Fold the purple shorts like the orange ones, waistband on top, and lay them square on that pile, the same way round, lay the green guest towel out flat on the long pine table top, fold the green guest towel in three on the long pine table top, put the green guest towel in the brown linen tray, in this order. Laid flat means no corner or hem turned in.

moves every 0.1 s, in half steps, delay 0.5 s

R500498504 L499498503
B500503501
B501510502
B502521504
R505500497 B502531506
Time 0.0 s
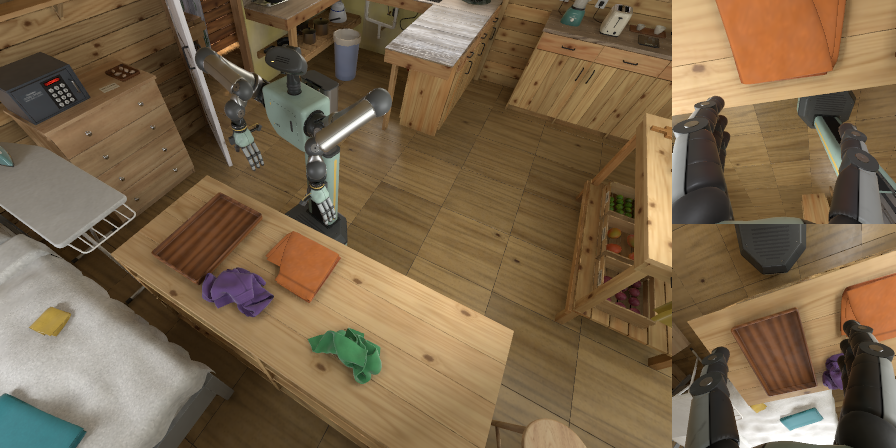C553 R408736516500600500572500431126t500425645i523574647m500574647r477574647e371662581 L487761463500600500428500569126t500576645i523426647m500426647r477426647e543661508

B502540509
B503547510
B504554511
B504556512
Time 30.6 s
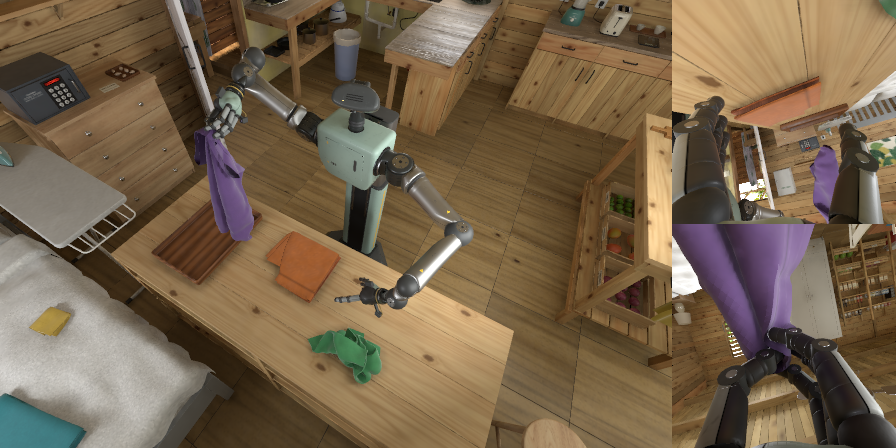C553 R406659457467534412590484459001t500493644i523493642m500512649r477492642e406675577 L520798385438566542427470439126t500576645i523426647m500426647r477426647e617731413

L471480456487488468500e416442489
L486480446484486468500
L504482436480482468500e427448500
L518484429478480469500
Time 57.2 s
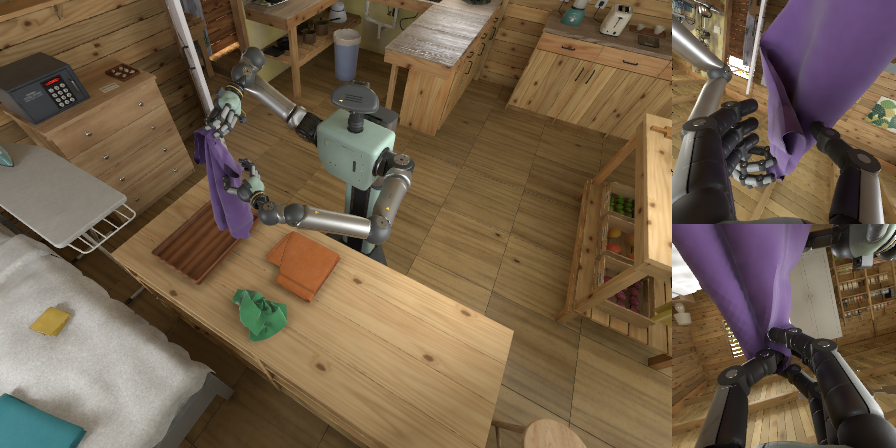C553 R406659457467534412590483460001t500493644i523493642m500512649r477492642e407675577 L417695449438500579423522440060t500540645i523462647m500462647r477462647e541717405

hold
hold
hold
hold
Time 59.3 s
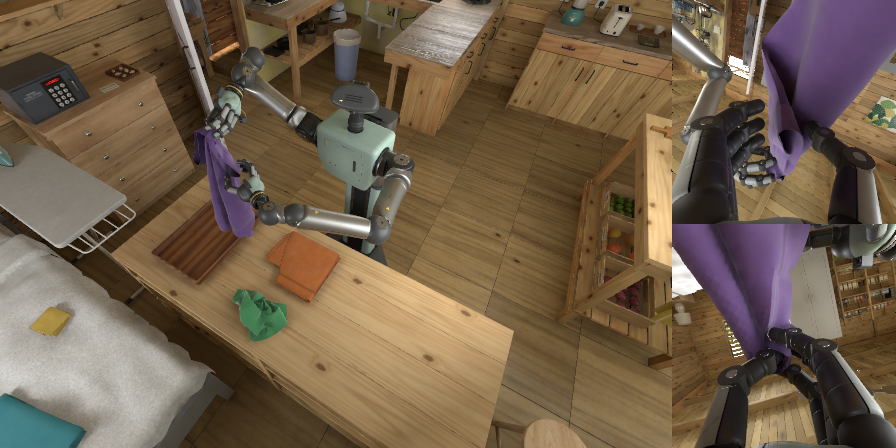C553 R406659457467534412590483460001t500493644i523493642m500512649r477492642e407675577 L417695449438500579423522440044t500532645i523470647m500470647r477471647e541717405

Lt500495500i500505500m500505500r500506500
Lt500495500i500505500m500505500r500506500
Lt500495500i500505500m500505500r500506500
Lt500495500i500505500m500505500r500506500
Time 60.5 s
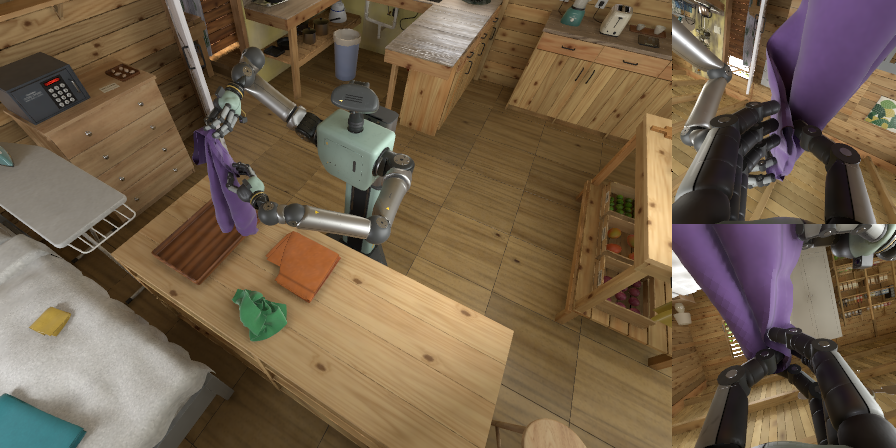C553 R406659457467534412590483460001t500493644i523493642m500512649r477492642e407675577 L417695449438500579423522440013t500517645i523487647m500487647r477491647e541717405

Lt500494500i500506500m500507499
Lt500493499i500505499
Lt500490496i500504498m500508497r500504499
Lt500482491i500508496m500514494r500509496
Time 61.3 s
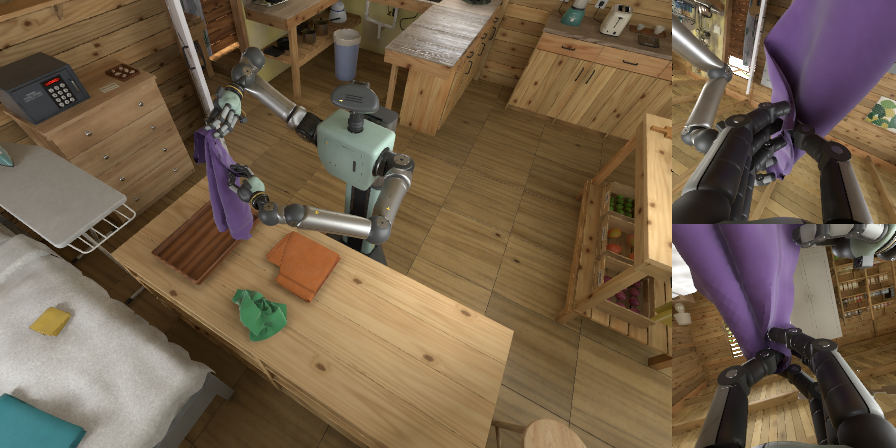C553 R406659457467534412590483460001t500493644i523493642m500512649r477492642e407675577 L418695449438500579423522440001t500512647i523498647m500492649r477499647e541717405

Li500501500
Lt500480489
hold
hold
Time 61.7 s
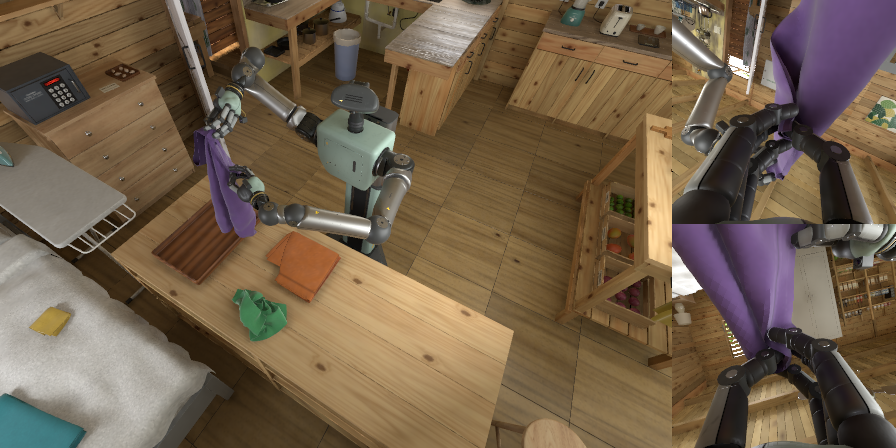C553 R406659457467534412590483460001t500493644i523493642m500512649r477492642e407675577 L417695449438500579423522440000t500508644i523507642m500490649r477506643e541717405

hold
hold
hold
hold
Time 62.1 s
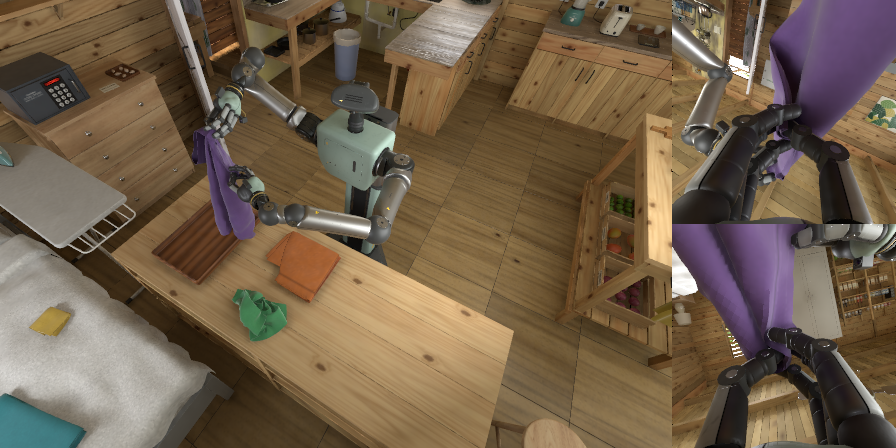C553 R406659457467534412590483460001t500493644i523493642m500512649r477492642e407675577 L417695449438500579423522440000t500507644i523509642m500489649r477507643e541717405

hold
hold
hold
hold
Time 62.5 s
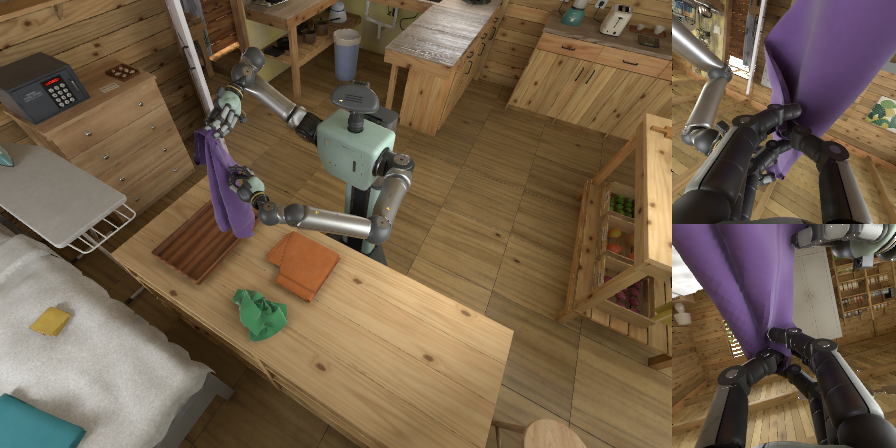C553 R406659457467534412590483460001t500493644i523493642m500512649r477492642e407675577 L417695449438500579423522440000t500506644i523509642m500489649r477507643e541717405

hold
hold
hold
hold
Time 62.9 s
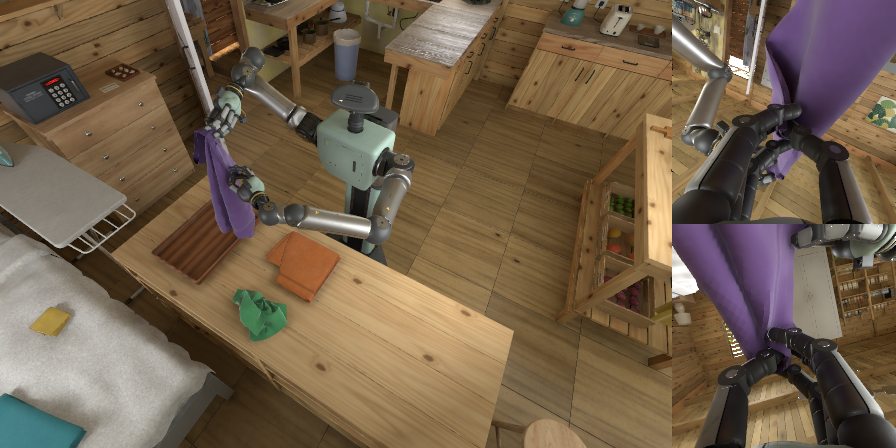C553 R406659457467534412590483460001t500493644i523493642m500512649r477492642e407675577 L417695449438500579423522440000t500506644i523509642m500489650r477507643e541717405

hold
hold
hold
hold
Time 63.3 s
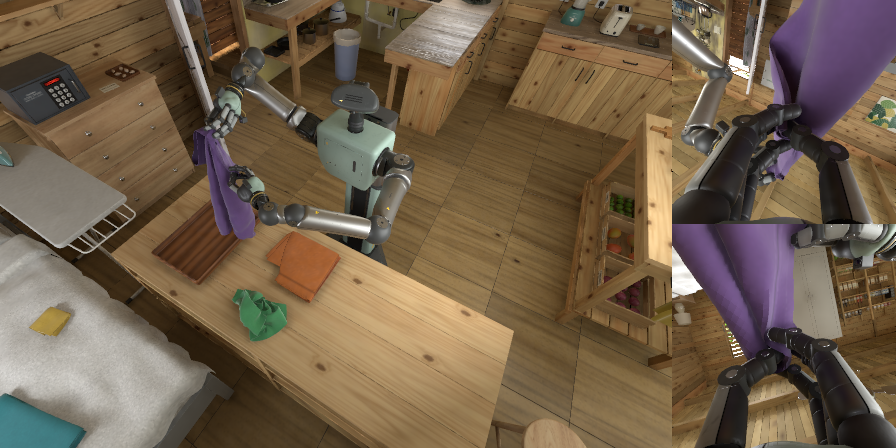C553 R406659457467534412590483460001t500493644i523493642m500512649r477492642e407675577 L417695449438500579423522440000t500506644i523509642m500489650r477507643e541717405

hold
hold
hold
hold
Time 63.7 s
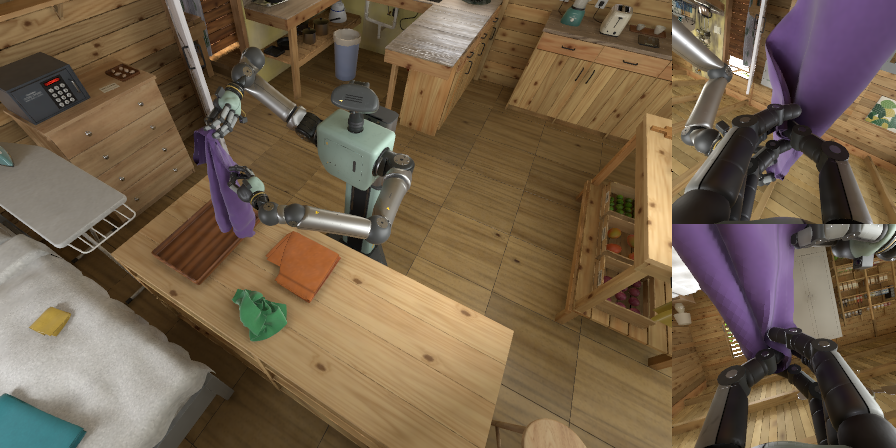C553 R406659457467534412590483460001t500493644i523493642m500512649r477492642e407675577 L417695449438500579423522440000t500506644i523509642m500489650r477507643e541717405

hold
L515490494497498502500
L529482486493496504500
L543470478489492504500r500504498
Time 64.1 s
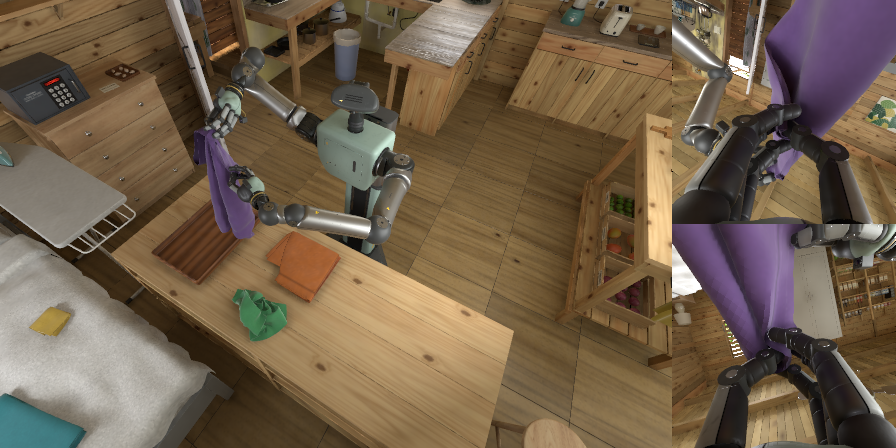C553 R406659457467534412590483460001t500493644i523493642m500512649r477492642e407675577 L417695449438500579423522440000t500506644i523509642m500489650r477507643e541717405

L552462474484490504500
Ri500498499 L554454470482488505500
L552452474482488505500e553454496
L546446479481488506500
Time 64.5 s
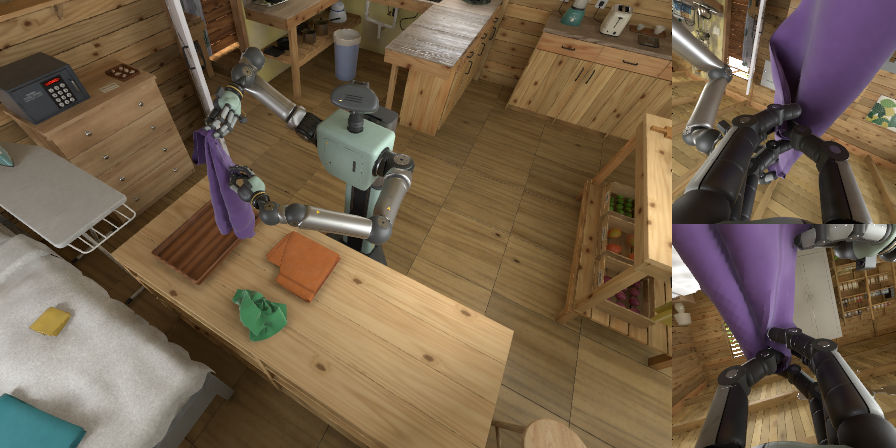C553 R406659457467534412590483460001t500493644i523493642m500512649r477492642e407675577 L419694448438501578424520439000t500506644i523509642m500489650r477507643e542716405

L537438484479488507500
L525432491481488503500
L515426498486490499500
L506424503490492494500
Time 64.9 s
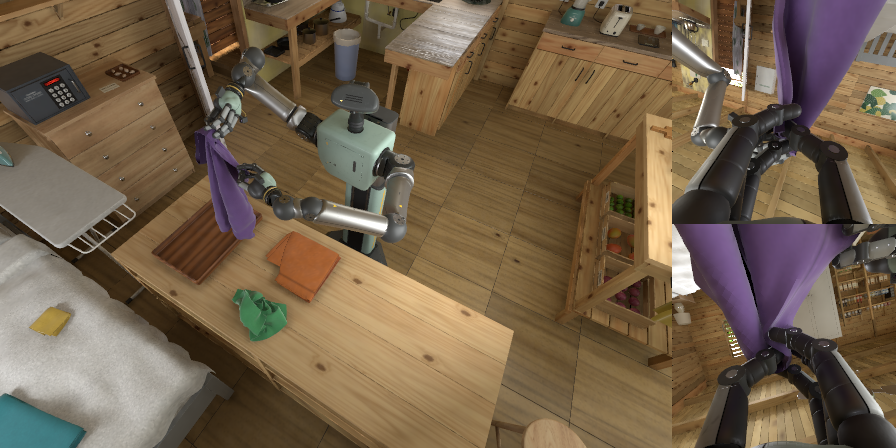C553 R406659457467534412590483460001t500493644i523493642m500512649r477492642e407675577 L429686442432507573428510431000t500504643i523509642m500488650r477510641e552710402

L502424503492492493500
L501426502493492495500
L501424502494492494500
L502424503494492494500
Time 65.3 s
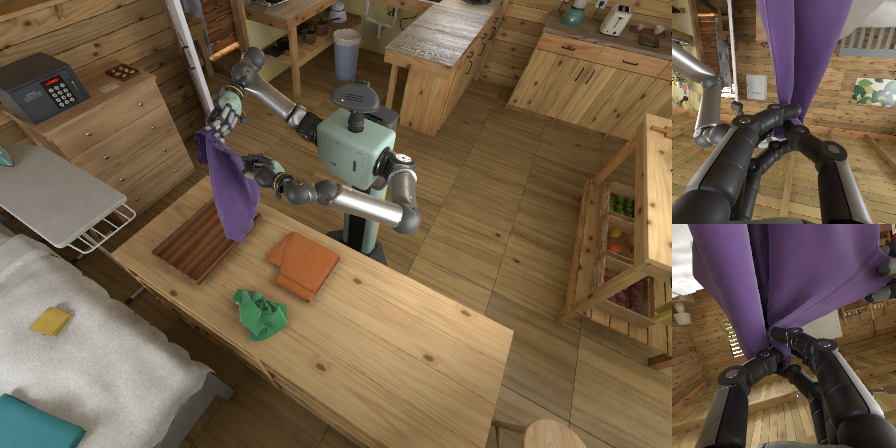C553 R406659457467534412590483460001t500493644i523494643m500512649r477492642e406675577 L435673438425514565435498424000t500504643i523509642m500488650r477510641e561699403

L502420503494492494500
L503422505494494494500
L502424508495494496500m500524490
L501438506496494497500i500501500
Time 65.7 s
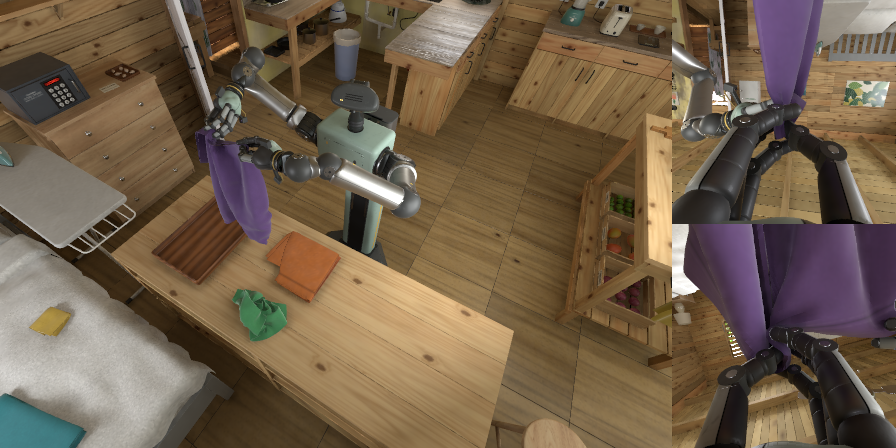C553 R406659457467534412590483460001t500493644i523495643m500512649r477492642e407675577 L434658438422522559439496421000t500503643i523509642m500488650r477510641e559685409

Rm500478491 L504452503496496497500
L508470498
hold
hold
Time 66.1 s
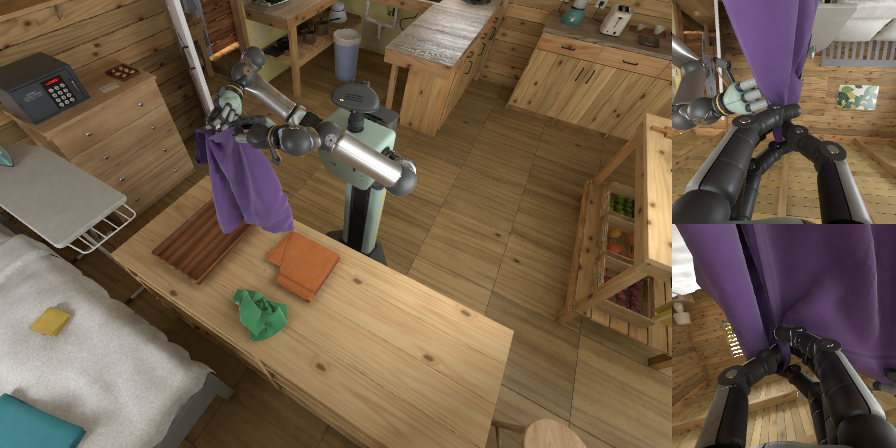C553 R406659457467533412590483460001t500493643i523499645m500512650r477491642e407675577 L433642439421529554442496418000t500502642i523509642m500487651r477510641e554671419

L511490496
hold
hold
hold
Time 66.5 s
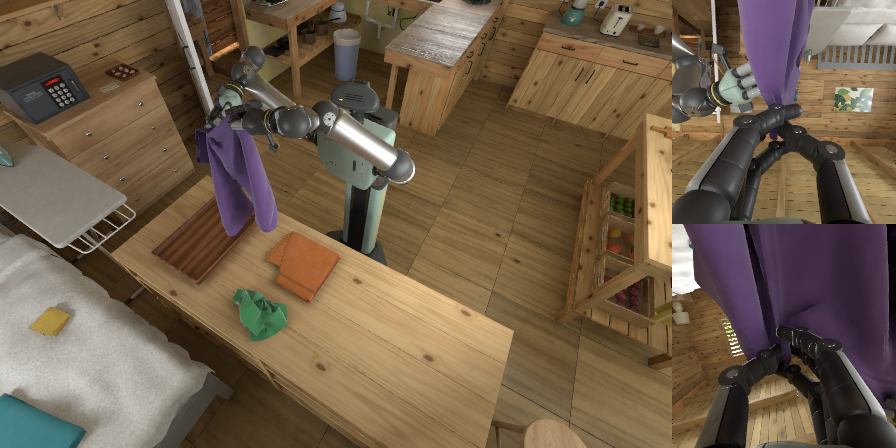C553 R407658457467533411590483460001t500494643i523501646m500512650r477491642e407675577 L432635440421532552444496417000t500500641i523510641m500486652r477510641e550663427

hold
hold
hold
hold
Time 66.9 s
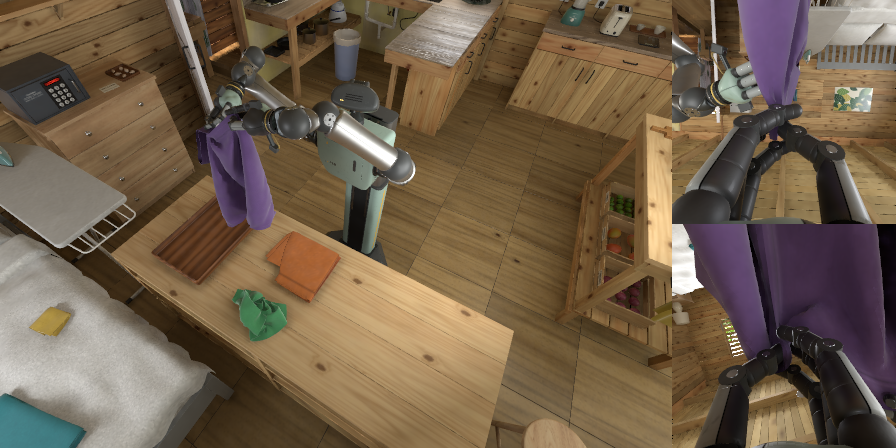C553 R407658457467533411590483460001t500495643i523501646m500513650r477491642e407675577 L432635440421532552444496417000t500500641i523510641m500486652r477510641e550663428

hold
hold
hold
hold
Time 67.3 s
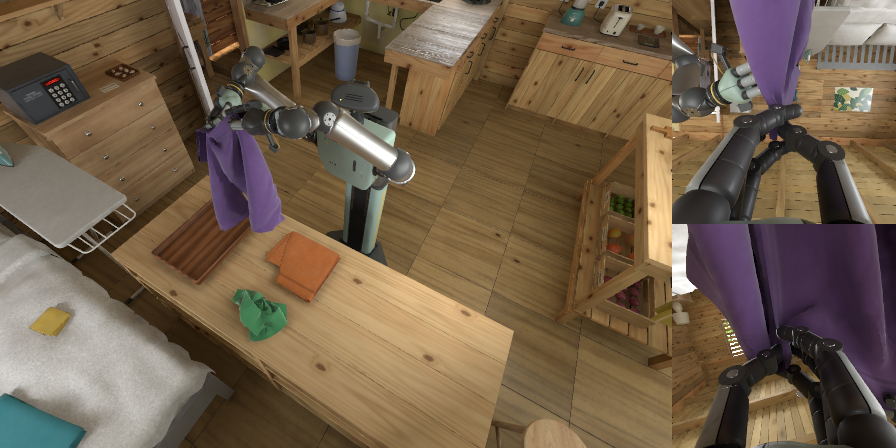C553 R407658457467533411590483460001t500495643i523501646m500513650r477491642e407675577 L432635440421532552444496417000t500500641i523510641m500486652r477510641e550663428

hold
hold
hold
hold
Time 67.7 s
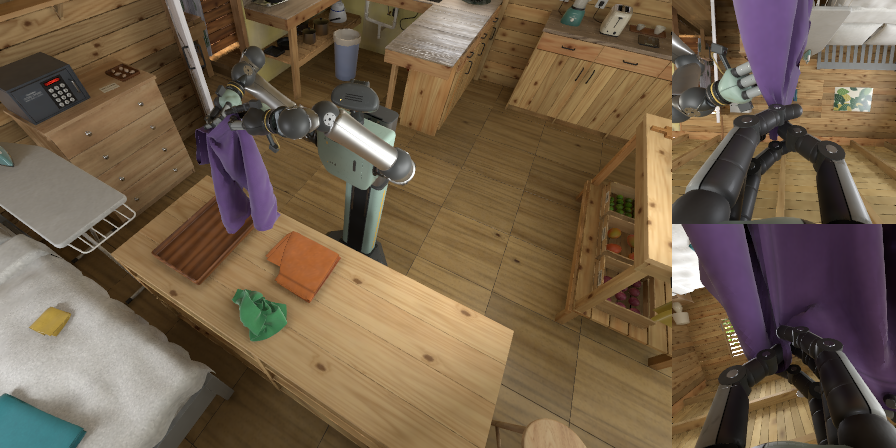C553 R407658457467533411590483460001t500495643i523501646m500513650r477491642e407675577 L432635440421532552444496417000t500500641i523510641m500486652r477510641e550663428

hold
hold
hold
hold
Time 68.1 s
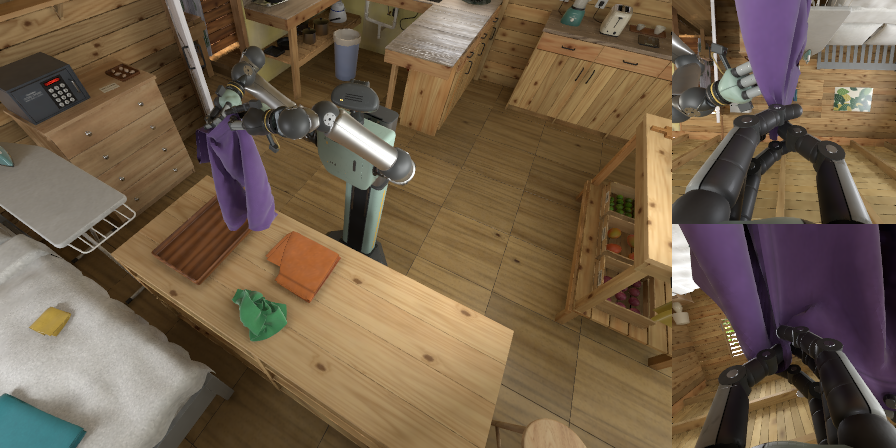C553 R407658457467533411590483460001t500495643i523501646m500513650r477491642e407675577 L432635440421532552444496417000t500500641i523510641m500486652r477510641e550663428

hold
hold
hold
hold
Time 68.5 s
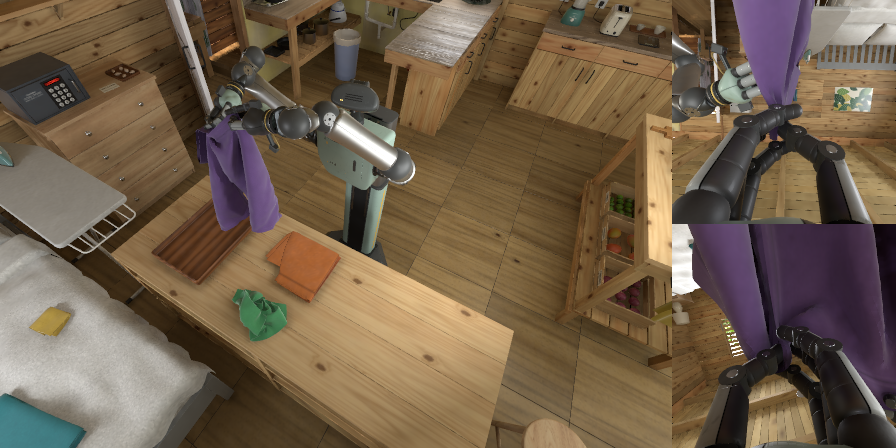C553 R407658457467533411590483460001t500495643i523501646m500513650r477491642e407675577 L432635440421532552444496417000t500500641i523510641m500486652r477510641e550663428

hold
hold
hold
hold
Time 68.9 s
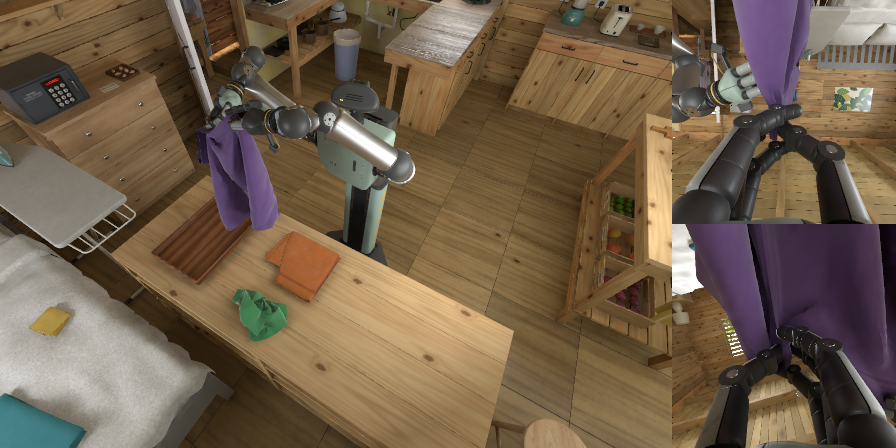C553 R407658457467533411590483460001t500495643i523501646m500513650r477491642e407675577 L432635440421532552444496417000t500500641i523510641m500486652r477510641e550663428

hold
hold
hold
hold
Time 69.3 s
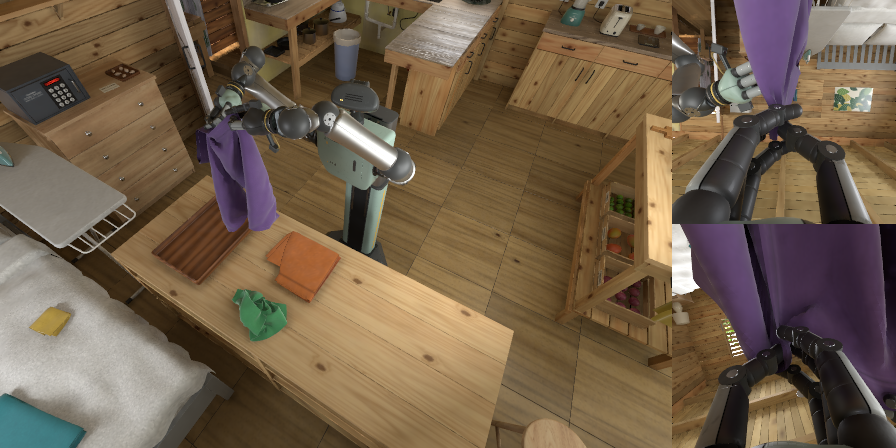C553 R407658457467533411590483460001t500495643i523501646m500513650r477491642e407675577 L432635440421532552444496417000t500500641i523510641m500486652r477510641e550663428

hold
hold
hold
hold
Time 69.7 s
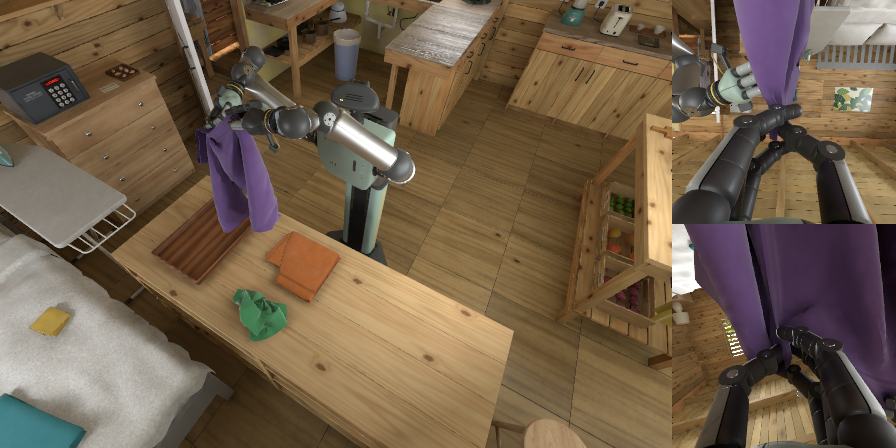C553 R407658457467533411590483460001t500495643i523501646m500513650r477491642e407675577 L432635440421532552444496417000t500500641i523510641m500486652r477510641e550663428

hold
hold
hold
hold
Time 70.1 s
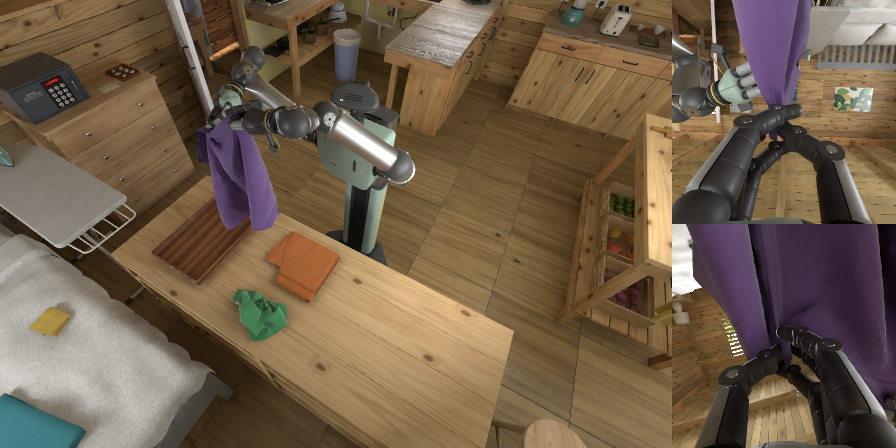C553 R407658457467533411590483460001t500495643i523501646m500513650r477491642e407675577 L432635440421532552444496417000t500500641i523510641m500486652r477510641e550663428

hold
hold
hold
hold
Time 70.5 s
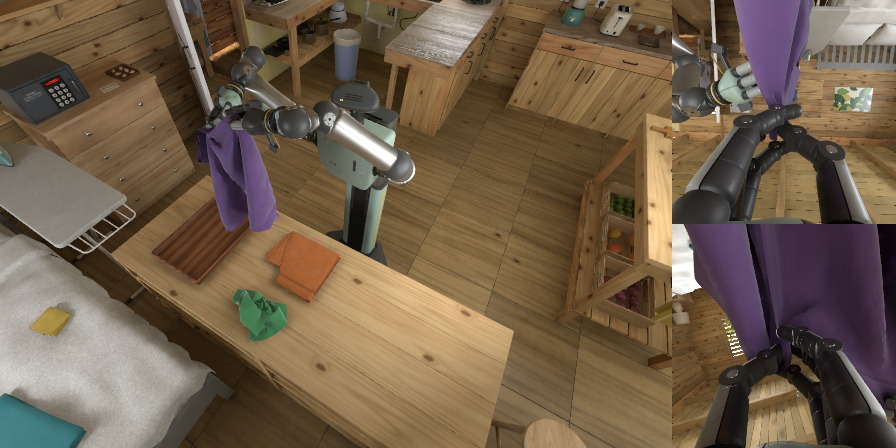C553 R407658457467533411590483460001t500495643i523501646m500513650r477491642e407675577 L432635440421532552444496417000t500500641i523510641m500486652r477510641e550663428

hold
hold
hold
hold
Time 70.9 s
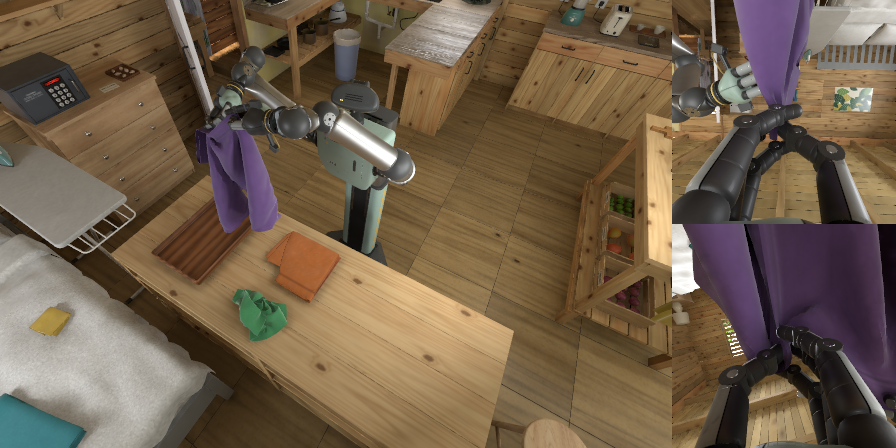C553 R407658457467533411590483460001t500495643i523501646m500513650r477491642e407675577 L432635440421532552444496417000t500500641i523510641m500486652r477510641e550663428

hold
Rt500516491m500478491
Rt500503497i500502499m500491495r500512504
Rt500478503i500522502m500512498r500535507
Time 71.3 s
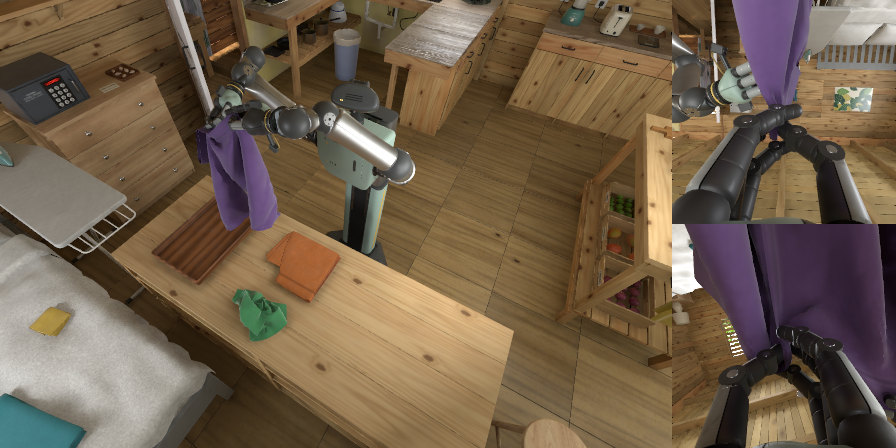C553 R407658457467533411590483460001t500495643i523501646m500513650r477491642e407675577 L432635440421532552444496417000t500500641i523510641m500486652r477510641e550663428

Rt500465503i500536501m500525498r500548506
Rt500458501i500538498m500533497r500543502
Rt500463498i500532496m500530496r500525499
Rt500470496i500518497m500523496r500515498
